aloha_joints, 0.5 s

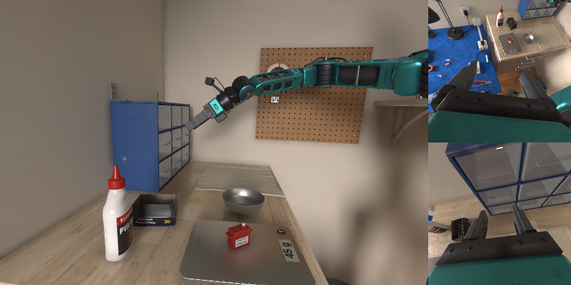R joints 61 109 -76 87 -116 32 46, 354 -765 224, 56 -57 -60, -71 -70 0, 55. L joints 89 32 -45 121 -87 85 21, 366 7 425, 30 -68 -67, -93 -37 -4, 94. Torso joints 269. Camera 708 -178 282, -60 -78 -17, -80 60 3
[1.556, 0.561, -0.777, 2.105, -1.510, 1.481, 0.374, 1.00, 1.063, 1.911, -1.325, 1.515, -2.022, 0.551, 0.799, 0.58, 0.269]

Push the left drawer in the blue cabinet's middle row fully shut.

[1.559, 0.559, -0.776, 2.103, -1.509, 1.482, 0.374, 1.00, 1.079, 1.996, -1.307, 1.623, -2.004, 0.591, 0.806, 0.74, 0.268]
